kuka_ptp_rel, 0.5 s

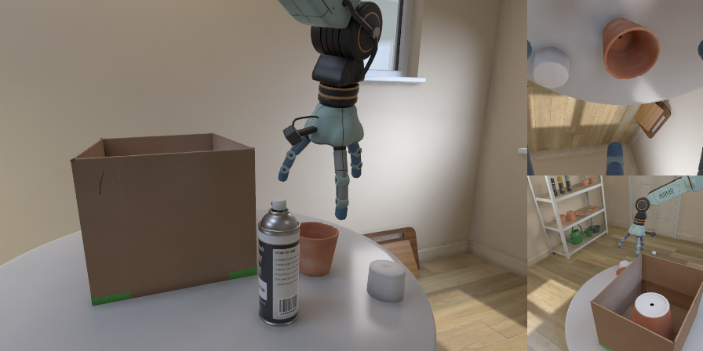R joints 16 40 64 18 54 -55, 653 -130 205, 27 14 -95, 81 50 31, 142, tips 0 -82 147, 71 41 147, -71 41 147. Torso joints 230. Camera 106 -259 337, 89 41 -21, 42 -91 0

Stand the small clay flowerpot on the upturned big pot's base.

PTP_REL {A1 -3.24, A2 3.67, A3 0.87, A4 0.19, A5 -7.39, A6 8.64}
